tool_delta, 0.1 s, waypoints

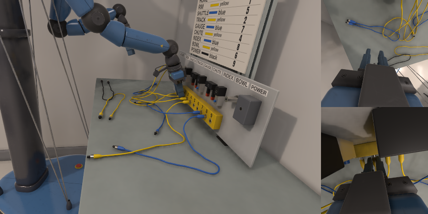R 131 291 904, 36 93 9, 26 0 -96, 14. L -150 159 1152, 36 93 -8, -21 0 -98, 25. Base. Camera 362, 4 38 92, 99 -12 0

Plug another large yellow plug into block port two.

R499499499501499500487 L499501500500499500500 B500500500
